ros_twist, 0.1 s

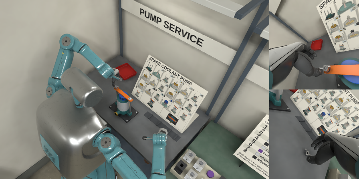R 408 -348 51, 0 0 -100, 95 30 0, 36, tips 15 22 124, 24 73 125, 6 72 125. L 444 99 218, 0 -1 -100, -84 -54 0, 49, tips 16 -13 125, 24 -77 126, 6 -77 126. Base. Camera -157 -635 1240, 48 44 -76, 70 -71 3

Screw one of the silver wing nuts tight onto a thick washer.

right_twist: {linear: {x: 0.000, y: 0.000, z: 0.000}, angular: {x: 0.00, y: 0.00, z: 0.00}}
right_gripper: {position: 0.036}
right_thumb: {thumb_x: 0.000, thumb_y: 0.000, thumb_z: 0.000}
right_index: {index_x: 0.000, index_y: 0.000, index_z: 0.000}
right_middle: {middle_x: 0.000, middle_y: 0.000, middle_z: 0.000}
left_twist: {linear: {x: 0.050, y: 0.001, z: 0.001}, angular: {x: 0.08, y: 0.01, z: 0.11}}
left_gripper: {position: 0.034}
left_thumb: {thumb_x: -0.002, thumb_y: -0.012, thumb_z: -0.008}
left_index: {index_x: 0.000, index_y: 0.000, index_z: 0.000}
left_middle: {middle_x: 0.000, middle_y: 0.000, middle_z: 0.000}
cmd_vel: {linear: {x: 0.000, y: 0.000}, angular: {z: 0.00}}
